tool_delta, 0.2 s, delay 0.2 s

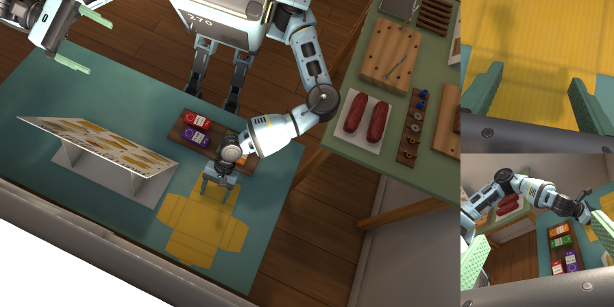R -263 579 490, 91 33 -27, -37 30 -88, 110. L 32 1027 249, -22 81 -55, -93 0 37, 71. Base. Camera 1069, 8 93 37, 100 -9 0

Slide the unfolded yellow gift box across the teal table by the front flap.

R500500500 L485499518500500500500
